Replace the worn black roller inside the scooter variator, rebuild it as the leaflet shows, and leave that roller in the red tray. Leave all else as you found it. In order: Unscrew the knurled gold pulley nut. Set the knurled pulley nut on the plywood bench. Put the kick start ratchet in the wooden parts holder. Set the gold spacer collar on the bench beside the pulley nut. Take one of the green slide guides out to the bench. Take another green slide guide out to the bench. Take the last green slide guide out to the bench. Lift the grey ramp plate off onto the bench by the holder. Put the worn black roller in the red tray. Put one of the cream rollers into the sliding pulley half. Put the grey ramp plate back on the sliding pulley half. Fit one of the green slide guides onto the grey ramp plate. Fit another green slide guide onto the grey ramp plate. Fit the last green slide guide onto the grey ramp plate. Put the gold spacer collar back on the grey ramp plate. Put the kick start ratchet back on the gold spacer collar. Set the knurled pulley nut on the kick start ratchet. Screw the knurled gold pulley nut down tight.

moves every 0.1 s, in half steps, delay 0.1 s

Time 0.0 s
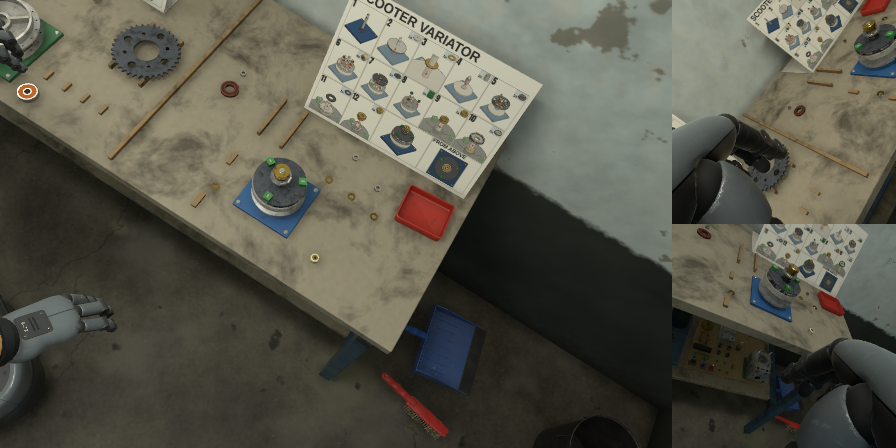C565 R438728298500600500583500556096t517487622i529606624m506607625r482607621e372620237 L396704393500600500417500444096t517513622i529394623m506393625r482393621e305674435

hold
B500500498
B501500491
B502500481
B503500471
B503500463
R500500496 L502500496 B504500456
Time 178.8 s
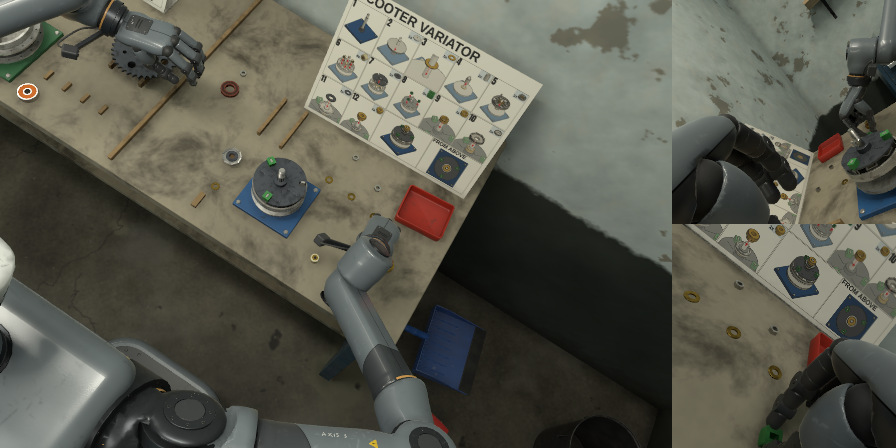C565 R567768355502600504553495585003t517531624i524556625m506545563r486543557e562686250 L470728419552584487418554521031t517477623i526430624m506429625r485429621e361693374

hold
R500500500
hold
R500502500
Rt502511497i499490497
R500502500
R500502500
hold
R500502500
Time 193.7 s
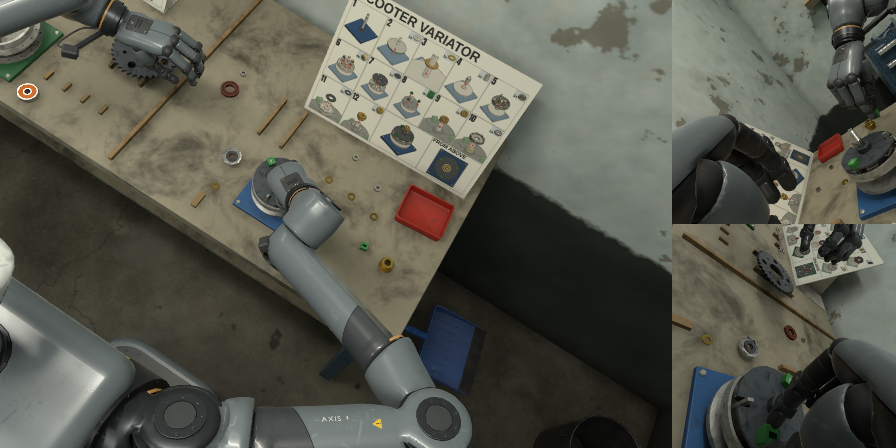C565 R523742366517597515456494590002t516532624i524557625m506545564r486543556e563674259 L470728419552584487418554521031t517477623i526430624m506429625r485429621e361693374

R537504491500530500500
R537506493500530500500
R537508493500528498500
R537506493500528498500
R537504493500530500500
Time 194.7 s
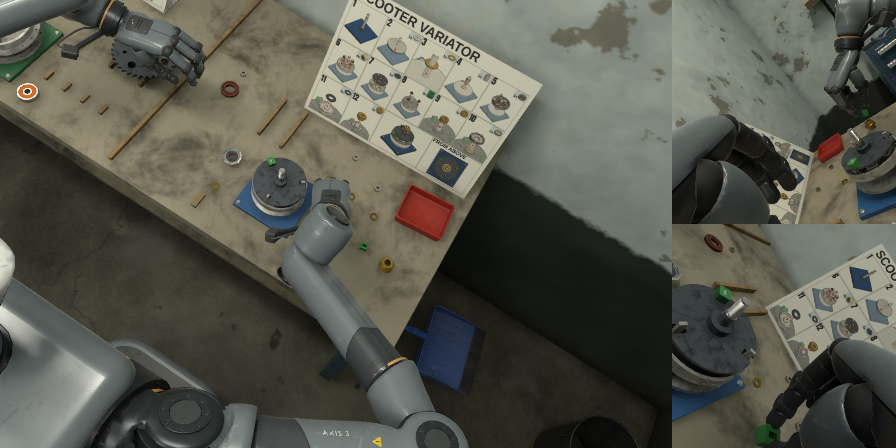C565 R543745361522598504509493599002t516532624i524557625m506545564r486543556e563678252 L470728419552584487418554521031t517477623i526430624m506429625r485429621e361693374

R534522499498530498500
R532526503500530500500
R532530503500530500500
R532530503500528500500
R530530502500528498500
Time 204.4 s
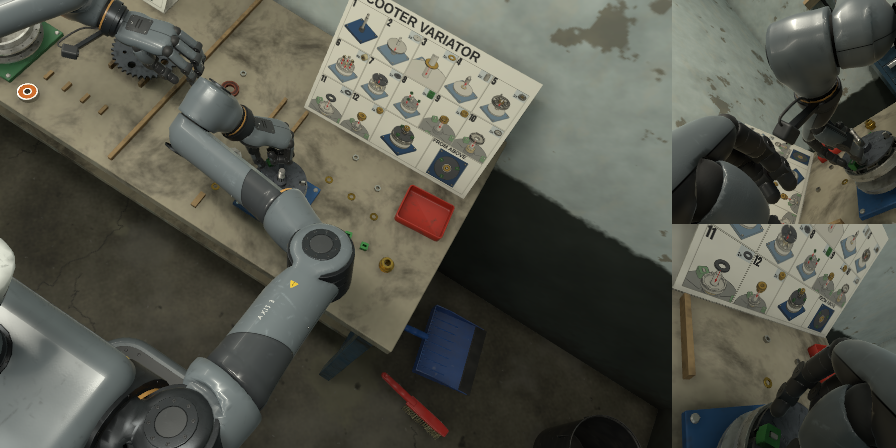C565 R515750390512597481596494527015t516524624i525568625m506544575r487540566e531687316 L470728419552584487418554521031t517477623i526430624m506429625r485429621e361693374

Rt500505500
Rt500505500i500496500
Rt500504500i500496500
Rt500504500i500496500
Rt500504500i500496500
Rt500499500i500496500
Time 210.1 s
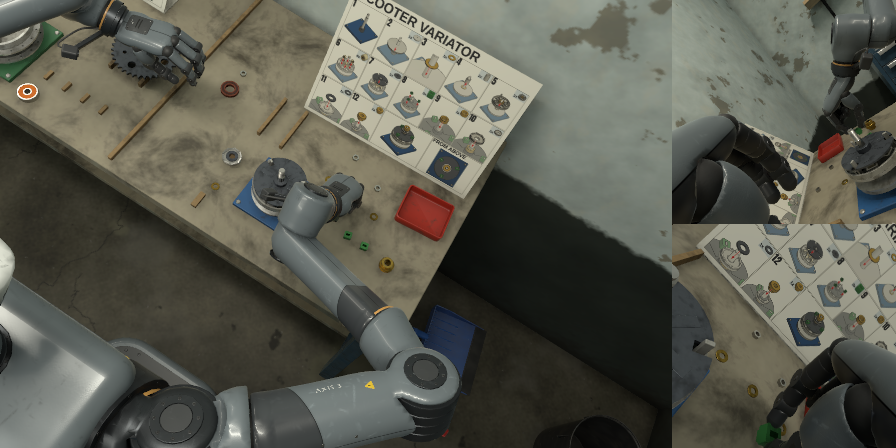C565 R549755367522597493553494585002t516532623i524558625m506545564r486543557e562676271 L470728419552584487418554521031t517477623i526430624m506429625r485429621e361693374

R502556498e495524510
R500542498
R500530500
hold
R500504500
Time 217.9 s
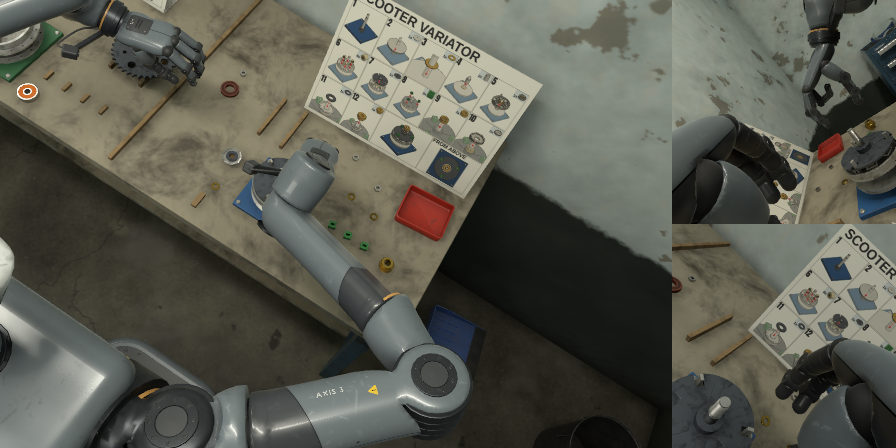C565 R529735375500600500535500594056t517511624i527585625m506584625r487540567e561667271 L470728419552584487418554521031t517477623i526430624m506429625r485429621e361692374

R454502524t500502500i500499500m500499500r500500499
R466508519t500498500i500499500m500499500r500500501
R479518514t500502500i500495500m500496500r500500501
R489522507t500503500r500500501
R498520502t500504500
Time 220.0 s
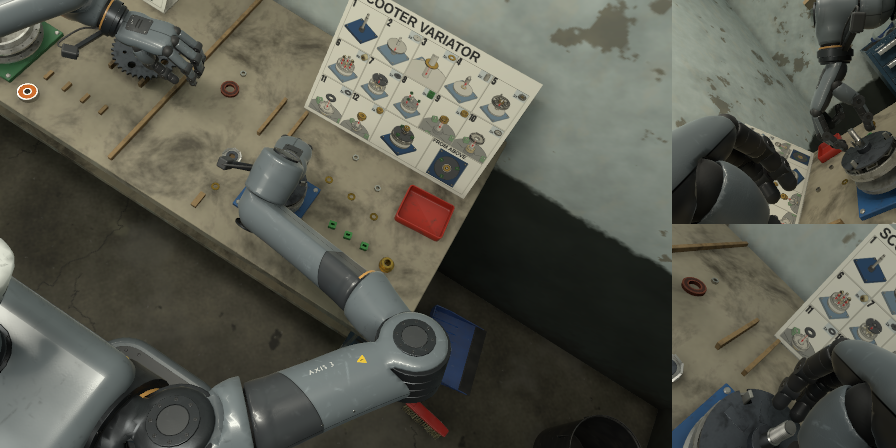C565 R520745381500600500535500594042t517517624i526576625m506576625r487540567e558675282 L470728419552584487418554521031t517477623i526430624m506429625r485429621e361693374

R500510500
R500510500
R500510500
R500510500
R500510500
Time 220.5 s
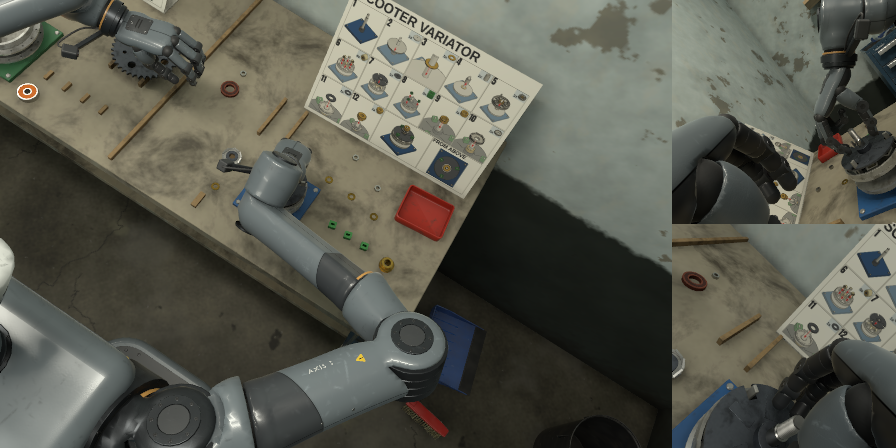C565 R520748381500600500536500593042t517517624i526576625m506576625r487540567e558676283 L470728419552584487418554521031t517477623i526430624m506429625r485429621e361693374

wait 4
R500500500
hold
R500502500
hold
R500502500
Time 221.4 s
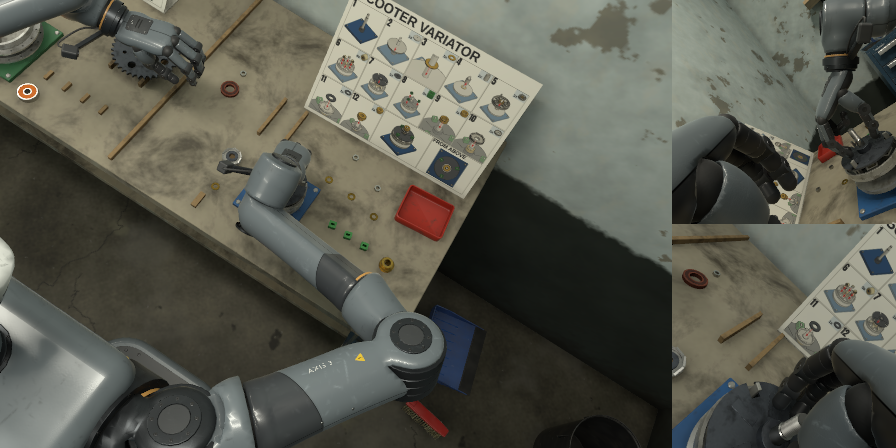C565 R520749381500600500536500593042t517517624i526576625m506576625r487540567e558677283 L470728419552584487418554521031t517477623i526430624m506429625r485429621e361693374

R500502500
hold
R500502498
hold
R500502500
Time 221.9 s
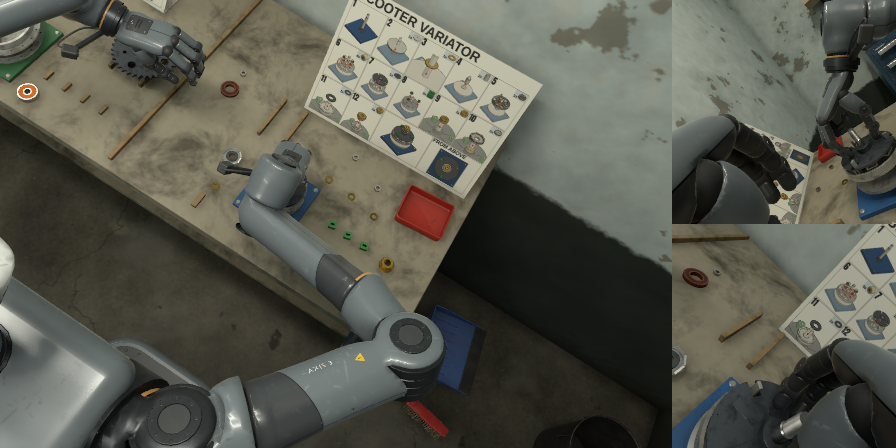C565 R520750381500600500536500593042t517517624i526576625m506576625r487540567e558678283 L470728419552584487418554521031t517477623i526430624m506429625r485429621e361693374

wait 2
Rt500502500i500498500m500499500
Rt500506500i499495500m500495500
Ri499494500
Rt500506500i499494500m500495500
Rt500505500i499494500m500495500
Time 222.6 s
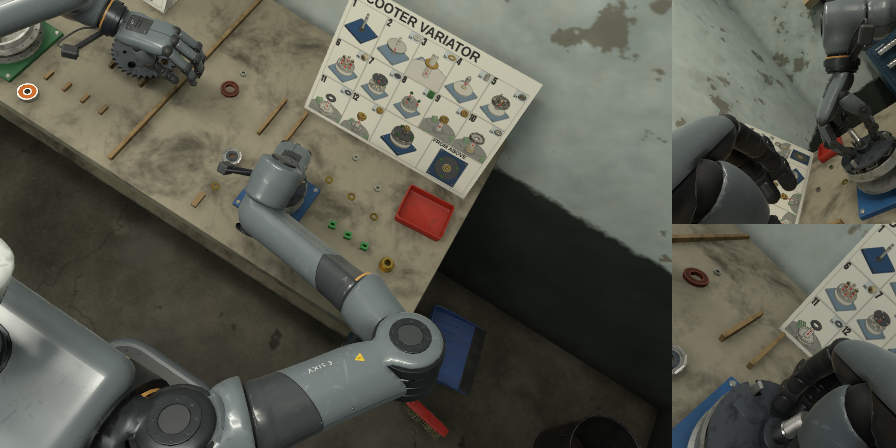C565 R520750381500600500536500593034t517521624i526571625m506572625r487540567e558678283 L470728419552584487418554521031t517477623i526430624m506429625r485429621e361693374

Rt500505500i499494500m500495500
Rt500505500i499494500m500495500
Rt500505500i500499500m500495500
Rt500500499m500495500
Rt500503499i500497499m500499500
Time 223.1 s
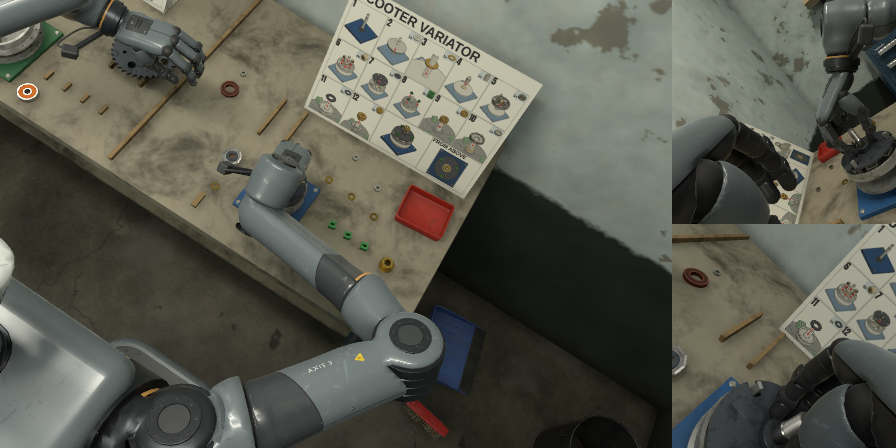C565 R520750381500600500536500593022t517526624i525565625m506565625r487540567e558678283 L470728419552584487418554521031t517477623i526430624m506429625r485429621e361693374

Rt501510497i499492498m500497498r500500499
Rt501516496i499490497m500495497r500500497
Rt501516496i499491498
Rm500495498r500500497
Rt502516496i499491498r500500497
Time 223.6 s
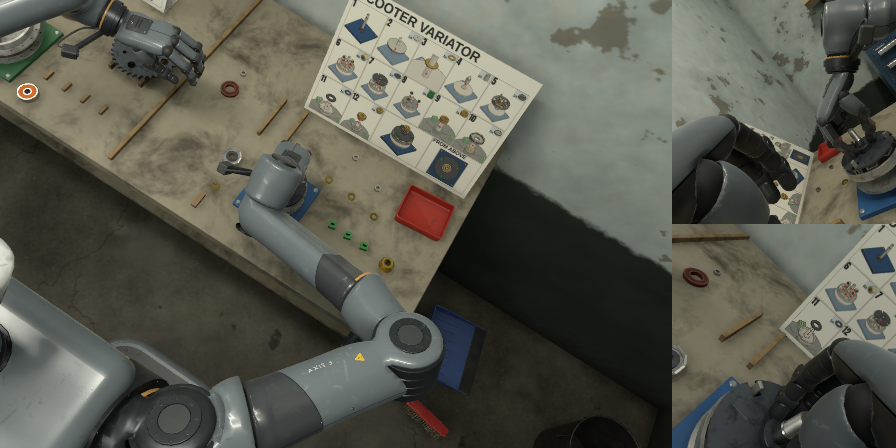C565 R520750381500600500536500593020t516528623i525564625m506564624r487540564e558678283 L470728419552584487418554521031t517477623i526430624m506429625r485429621e361693374

Rm500494498r500500497
Rr500500497
R500498500
R500496500r500501497
R500494500
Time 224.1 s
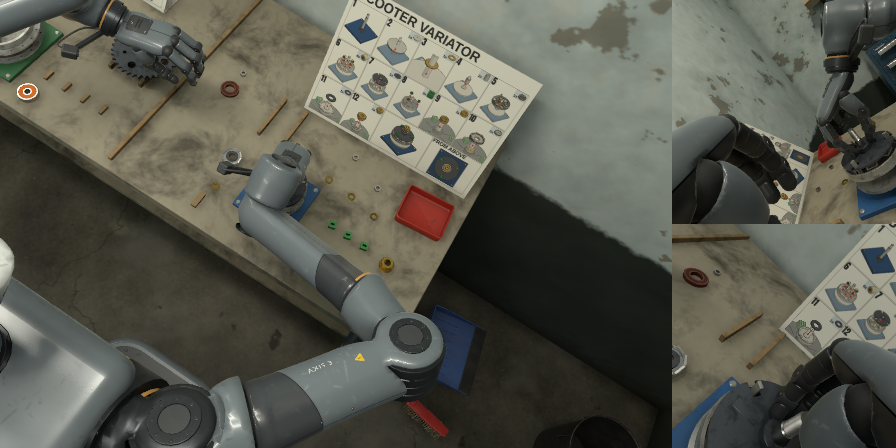C565 R520750381500600500536500593020t516528624i525565625m506564624r487540560e558678283 L470728419552584487418554521031t517477623i526430624m506429625r485429621e361693374

R500490500
R500488498t503517496i499489497r500501499
R500488498t503518495m500493497r500501499
R500490500t503518495i499488496m500492497r500501499
R500492500t501513495m500496498r500501499
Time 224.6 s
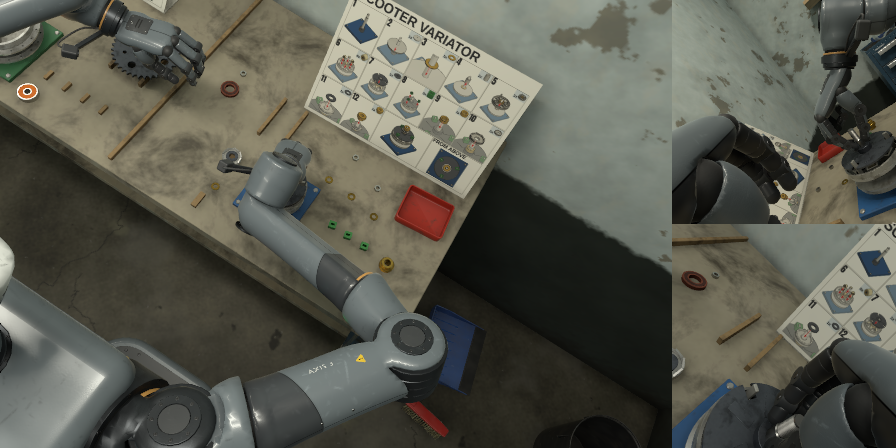C565 R520748380500600500536500593008t517535622i525561625m506559622r487542557e558677283 L470728419552584487418554521031t517477623i526430624m506429625r485429621e361693374

R500488502t501513496i499490497m500497500
R500486502t501514496i499492498m500498500
R502486502
R502488502t502515495i499491497m500496499
R502488502t503516495i499490497
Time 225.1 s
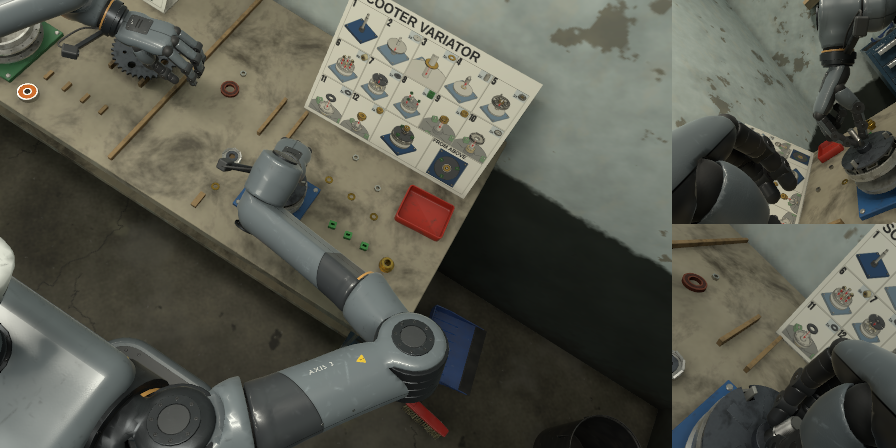C565 R520746380500600500536500593004t516536623i525559624m506556622r486543556e558676282 L470728419552584487418554521031t517477623i526430624m506429625r485429621e361693374

Rm500496499
Rm500496498
Rt503516494i499491497m500496498
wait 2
Rt503515495i499493498
Rt501503500i501507501m500505501r500499502
Rt499472503i504538499m500529503r501498518
Rt497446496i506560491m500558497r499519549
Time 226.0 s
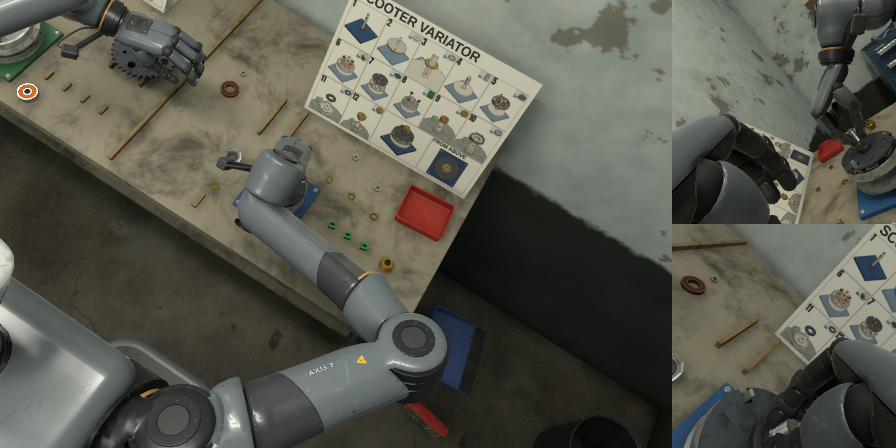C565 R520745380500600500536500593005t517536624i525560625m506556622r487542558e558676282 L470728419552584487418554521031t517477623i526430624m506429625r485429621e361693374

Rt500434485i506562481m500567486r495569552
Rt502454485m500546485r493589528
Rt502475485
Rt501490493i501506496m500509494
Rt500495495r499509494
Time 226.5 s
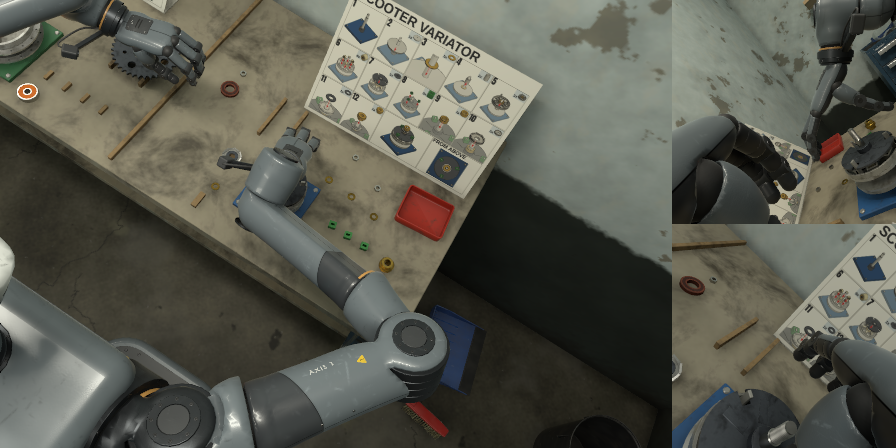C565 R520745381500600500536500593096t517467610i532628607m506627611r480625607e558676282 L470728419552584487418554521031t517477623i526430624m506429625r485429621e361693374

R500500498500498500500t500502503i500497503m500497503r500497503
R500502498500496500500t500510508i499491508m500489509r501490508
R500504500500492500500i498486510m500488509r501489509
R500506500500486500500t500507504i499490507m500495504r501491507
R500506500500482500500t500503501i499493504m500495503r500496503e503492492
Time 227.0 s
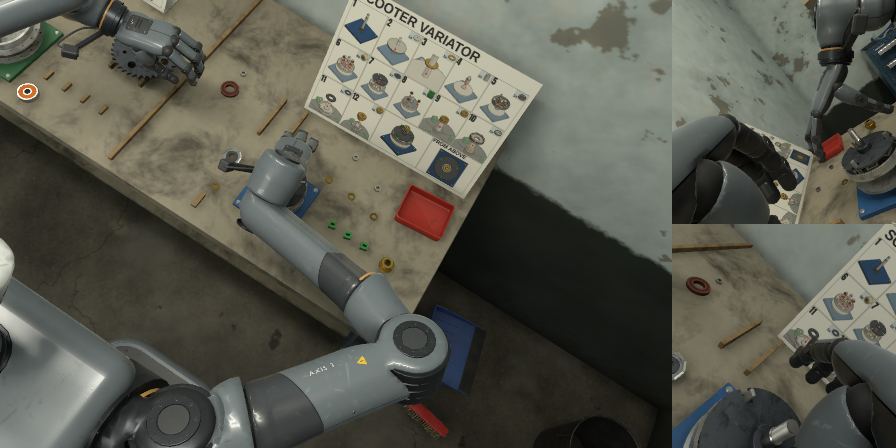C565 R520746381500600500532500595096t517473615i531619615m506619617r481620613e559676282 L470728419552584487418554521031t517477623i526430624m506429625r485429621e361693374

R502508500500478500500i500497502r500497502e503490492
R500508500500476500500m500497502
R500508498500478500500
R500508498500480500500t500501500
R500506500500484500500t500501500
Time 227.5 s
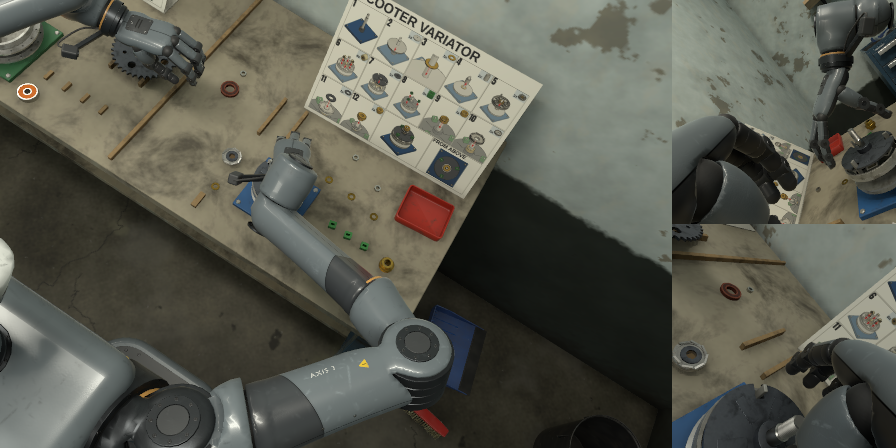C565 R520748381500600500512500599096t517476617i530615618m506616619r481616616e559674280 L470728419552584487418554521031t517477623i526430624m506429625r485429621e361692374

R500504500500490502500t500503501i500497501m500498500
Rt500502500i500500501m500500501
Rt500505502i500498501m500499501
Rt500511504i500495502m500497501
Rt500499499i500501499m500500499
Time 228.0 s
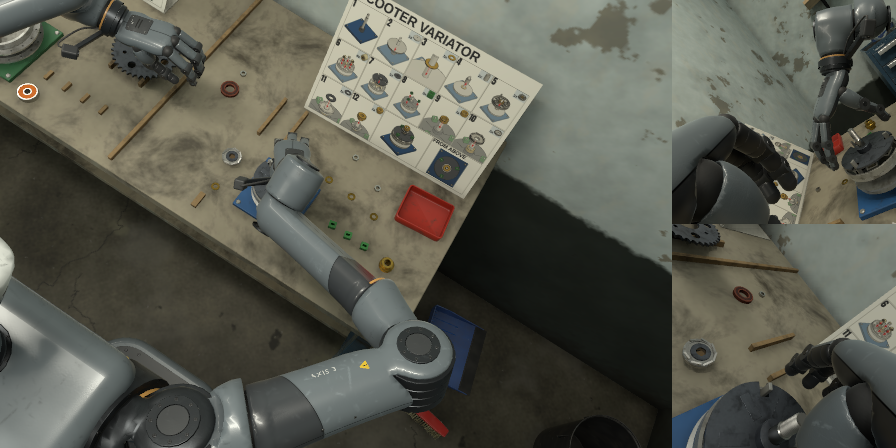C565 R520749381500600500505500600096t517480618i530613619m506615620r481616616e559674279 L470728419552584487418554521031t517477623i526430624m506429625r485429621e361693374

Rt500496498
hold
Rt500493498i501505497m500505498r500504498
R498500500t500494498i501505497m500505497r500505497
R494502500
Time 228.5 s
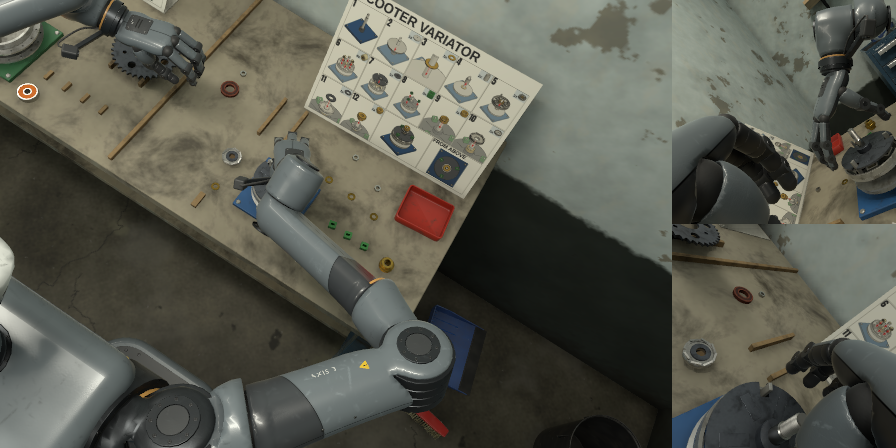C565 R520749381499600500505500600096t517476616i530617617m506617618r481617615e559674279 L470728419552584487418554521031t517477623i526430624m506429625r485429621e361693374

R492504501502500498500
R494506502
R496510500
R500510500
R500512500
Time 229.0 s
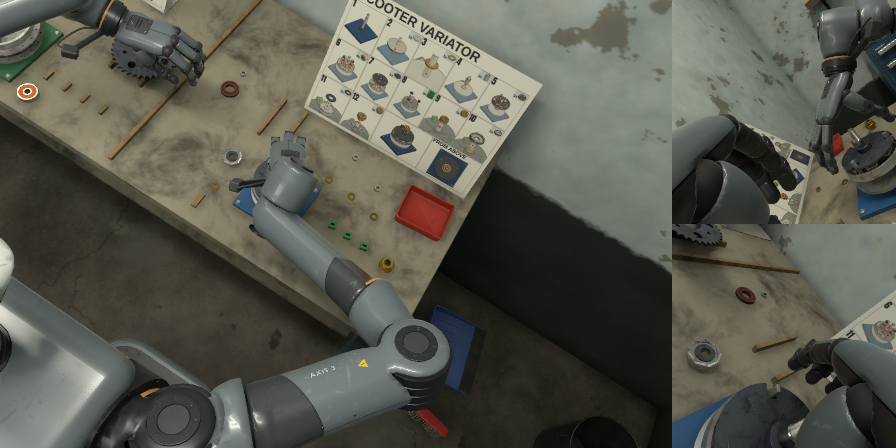C565 R518751381500600501505499600096t517475616i531619615m506620616r481620613e559675280 L470728419552584487418554521031t517477623i526430624m506429625r485429621e361693374

R500512500
R500512498
R500508500
R500506500
hold
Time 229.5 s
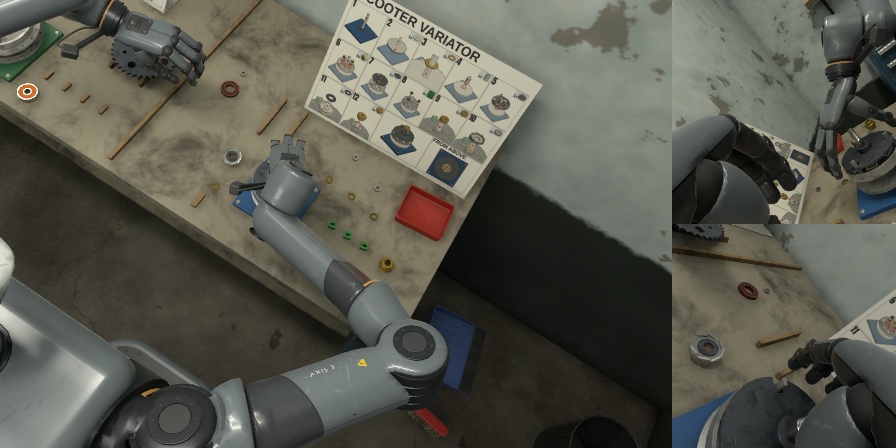C565 R518753381500600501505499600096t517475616i531619615m506620616r481620613e559677280 L470728419552584487418554521031t517477623i526430624m506429625r485429621e361693374

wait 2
Rt500505502i499494504m500496503r501494504
hold
Rt500505502i499494504m500495503r501494504
Rt500503501i499494503m500495503r501495503
Rt500502501i499494503m500495503r501495503
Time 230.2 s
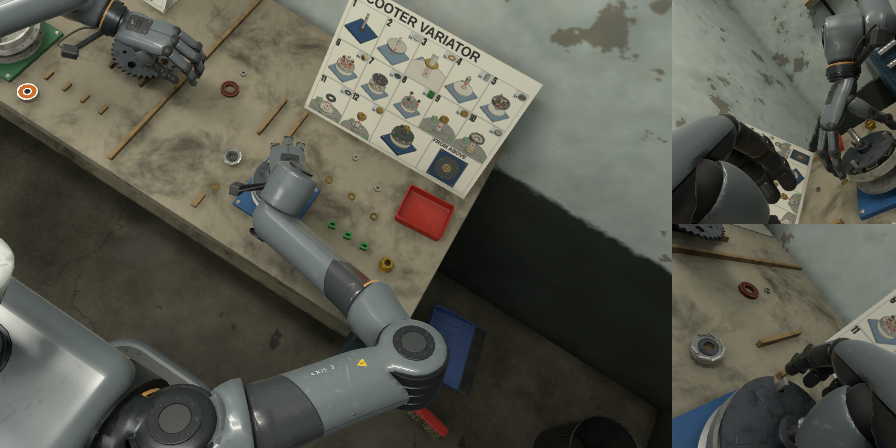C565 R518754381500600501505499600096t517479618i530614619m506616619r481615617e559678280 L470728419552584487418554521031t517477623i526430624m506429625r485429621e361693374

Rt500502501i499494503m500496503r501495503
Rm500496503r501495503
Rt499503502i500496502m500495503r501495502
Rt499504503i500497502m500494502r501494501
Ri500497501m500494501r500495500
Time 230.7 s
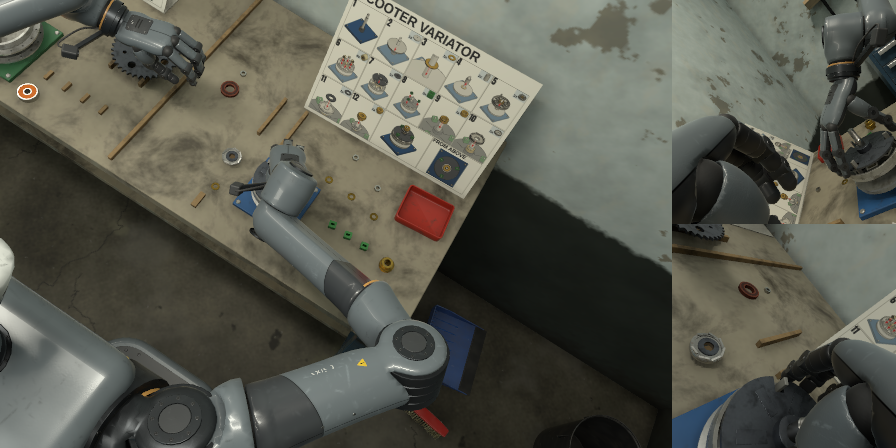C565 R518754381500600501505499600096t517482619i529606623m506609624r482607621e559678280 L470728419552584487418554521031t517477623i526430624m506429625r485429621e361693374

Rt500506502i500501499m500495500r500496500
Rt500503501i500499500m500499500r500497500
Rt500510503i500496501m500498500
Rt500518505i499492503m500496501
R500502498t501523505i499489503m500494501
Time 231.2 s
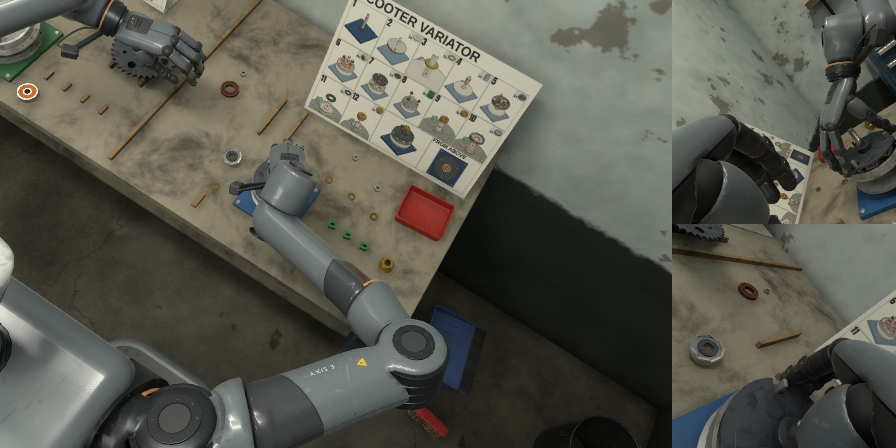C565 R518753381500600501505499600096t516485621i529604624m506606624r483601621e559678280 L470728419552584487418554521031t517477623i526430624m506429625r485429621e361693374

Rm500493501
Rt501520505
Rt501518505i499488503m500492501r500499500
Rt500516505i499488503r500497501
hold
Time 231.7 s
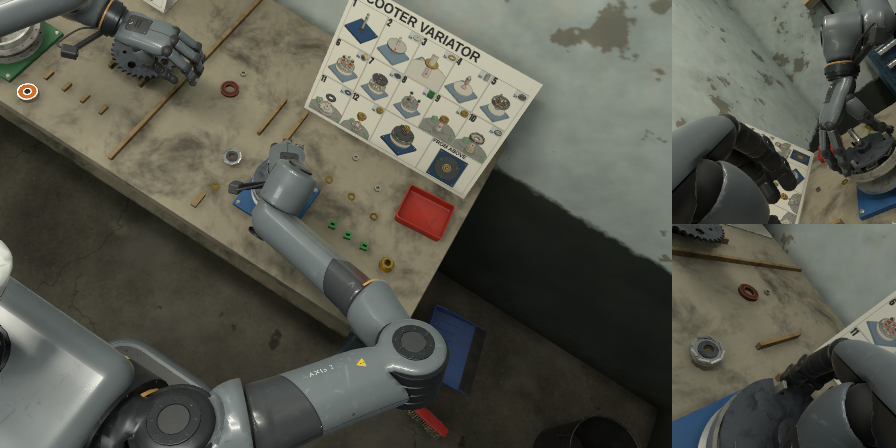C565 R518753381500600501505499600096t517490621i529603624m506605625r483600621e559677281 L470728419552584487418554521031t517477623i526430624m506429625r485429621e361693374

hold
Rt506493499i500504498m500509498r499509498
Rt507496500i500504499
Rt508496500m500509498r499509498
Rt503497499i501508497m500508498r499509497
Rt496492497m500505499
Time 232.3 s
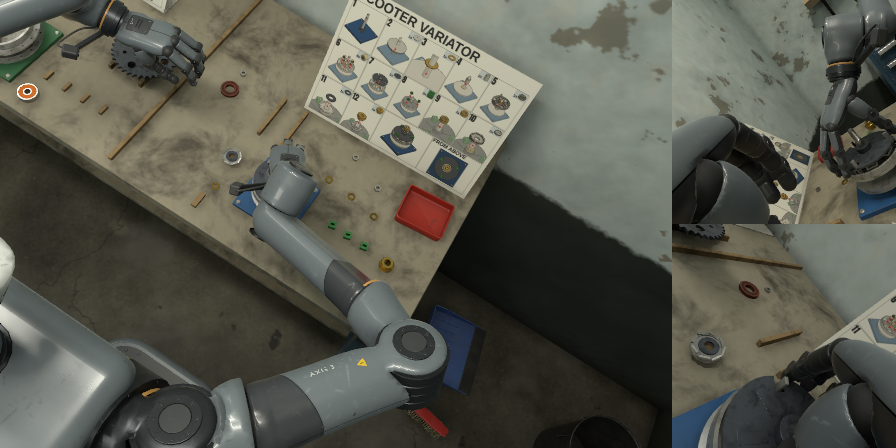C565 R518754381500600500505500600096t524486622i529607623m506614623r482609620e559678280 L470728419552584487418554521031t517477623i526430624m506429625r485429621e361693374

Rt494493497r499505498
Rt494496498i500504498m500502500r500503499
Ri500504498m500502500r500503499
hold
hold
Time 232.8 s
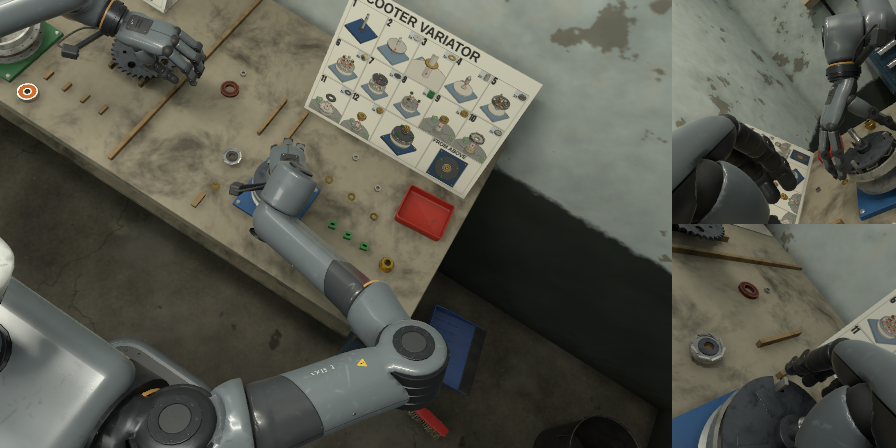C565 R518754381500600501505499600096t518479619i530616619m506620622r481617617e559678280 L470728419552584487418554521031t517477623i526430624m506429625r485429621e361692374

R500496500r500501500
R500492500
R500488500
R500486500498500500500
R502484506496500500500
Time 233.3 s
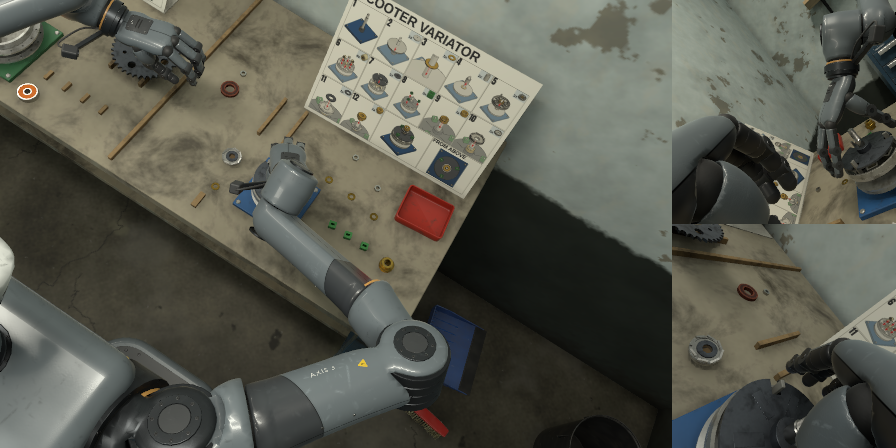C565 R518752381500600501505499600096t517479619i530617618m506620622r481618617e559677280 L470728419552584487418554521031t517477623i526430624m506429625r485429621e361693374

R503484512492500501500
R505486516490500501500e492472525
R505488518488500501500
R507488517490500499500
R503492514490500499500
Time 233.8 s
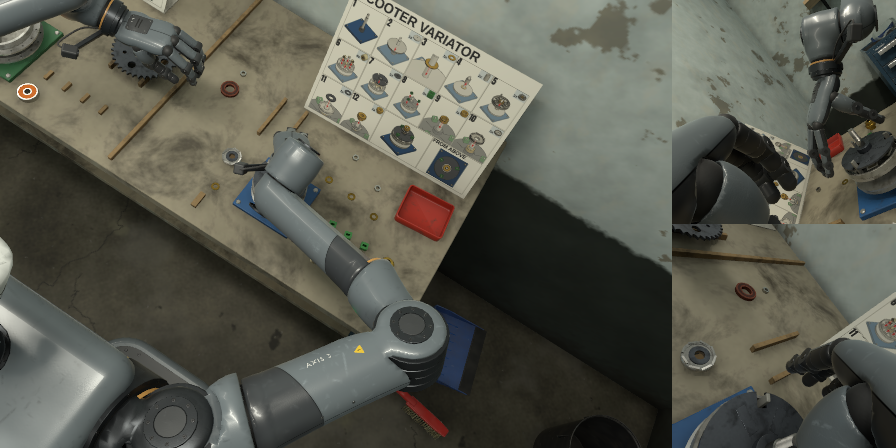C565 R519748384499600492505508600096t517479619i530617618m506620622r481618617e557671285 L470728419552584487418554521031t517477623i526430624m506429625r485429621e361692374

R501492510492500499500
R502494506
R502496504498500500500
hold
R500500500
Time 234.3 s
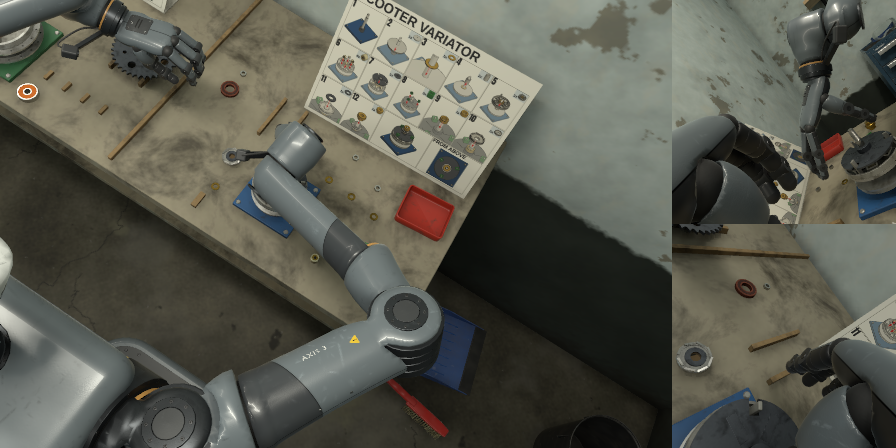C565 R520747386500599487505513599096t517479619i530617618m506620622r481618617e555669289 L470728419552584487418554521031t517477623i526430624m506429625r485429621e361692374

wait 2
Rt500501501i500498501r500498501
Rt500503501i499495502m500496501r502476505
Rt500506502i499492504m500491502r505444495
Rt499506503i499492504m500488503r506430466
Rt499506503m500491502r504449448
Rr501477459
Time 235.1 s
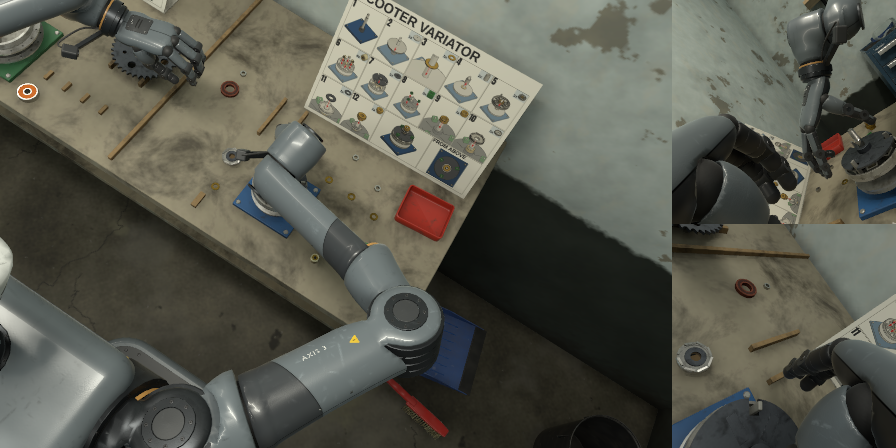C565 R520747386500599487505513599096t517484620i529610622m506612624r486562611e555669289 L470728419552584487418554521031t517477623i526430624m506429625r485429621e361692374

Rt500502501
Rr500499493
Rt500502501i499493502m500497500
Rt500507502i499490502m500491500r500501497
Rt500510501m500489500
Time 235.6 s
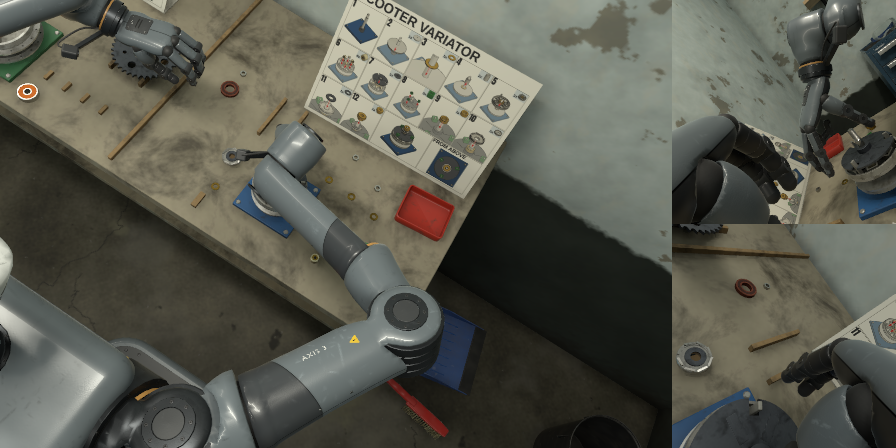C565 R520747386500599487505513599096t517488622i529605624m506607625r487540568e555669289 L470728419552584487418554521031t517477623i526430624m506429625r485429621e361692374

Ri500495500m500495500
Rt500503500i500499500m500501500
Rt500504501i500498500m500497500r500500499
Rt500501500i500499500m500498500r500499500
Rt500505501m500498500r500500499
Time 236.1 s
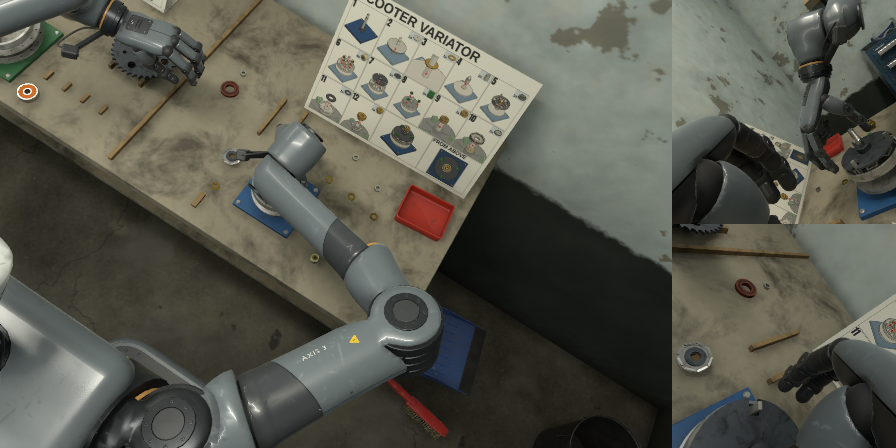C565 R520747386500599487505513599081t517499624i528596625m506598625r487540567e555669289 L470728419552584487418554521031t517477623i526430624m506429625r485429621e361692374

R500504500t500512500i500496500m500496500r500500498
R500506500t500498500i500501500m500499500r500501500
R500508498t500495499i500501500r500500501
R500510498
R500512498
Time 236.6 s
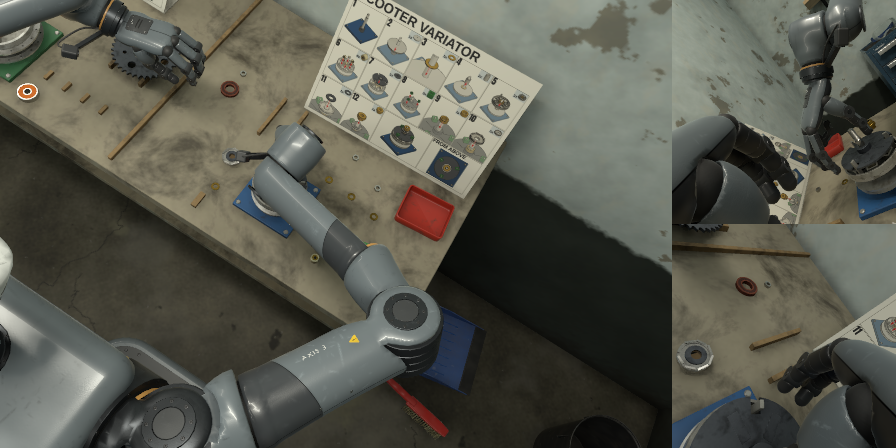C565 R520748386500599487505513599078t517500624i528595625m506595625r487540566e555670289 L470728419552584487418554521031t517477623i526430624m506429625r485429621e361692374

R500510500500500502500
R500508500
R500506500
R500506498
hold
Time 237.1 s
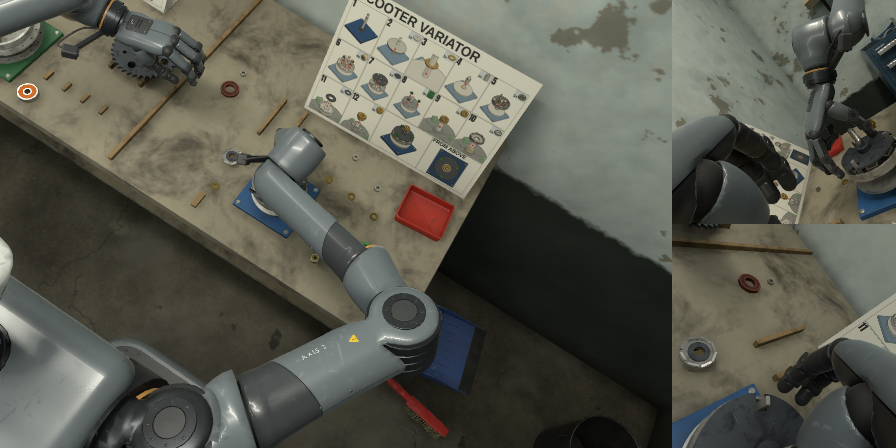C565 R520751386499599487505513599081t517498623i528595625m506595625r487540567e555671289 L470728419552584487418554521031t517477623i526430624m506429625r485429621e361692374

hold
R500498500
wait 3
R500502500
hold
R500504498
hold
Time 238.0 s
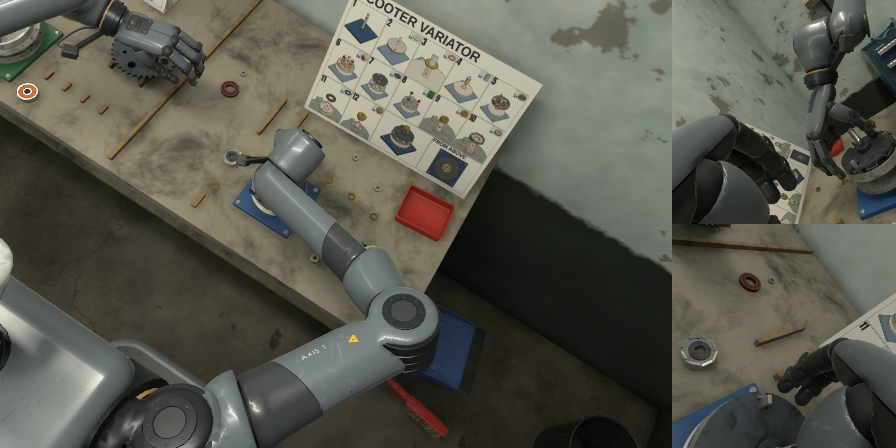C565 R520751386499599487505513599081t517498623i528595625m506595625r487540567e555672289 L470728419552584487418554521031t517477623i526430624m506429625r485429621e361692374

hold
R500500500
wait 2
Rt500503500i500499500m500497500
Rt500506500i500497500m500495500
Ri500497500
Rt500505500i500497500m500495500
Rt500505500i500497500m500495500
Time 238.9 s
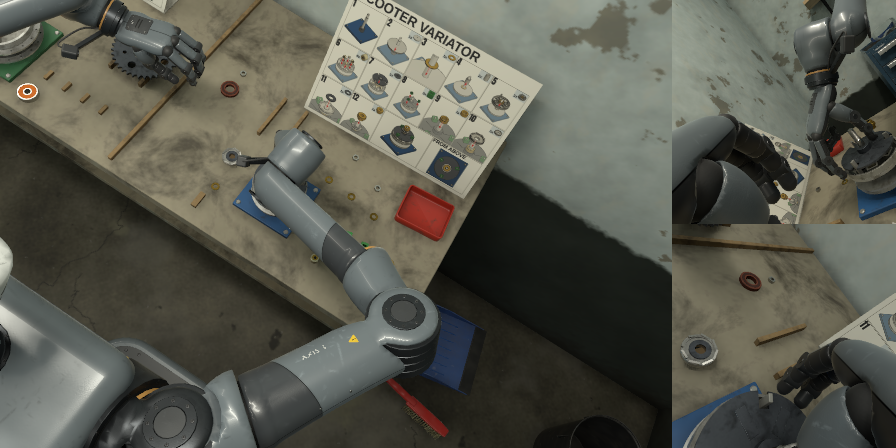C565 R520751386499599487505513599072t517503624i528593625m506591625r487540567e555672289 L470728419552584487418554521031t517477623i526430624m506429625r485429621e361692374

Rt500505500i500497500m500495500
Rt500505500i500497500m500495500
Rt500499500i500497500m500500499
Rt500499500i500497500
Ri500497500
Ri500501499
Rt500507500i500499500m500497500r500500499
Rt500514500i500495500m500494500r500500497
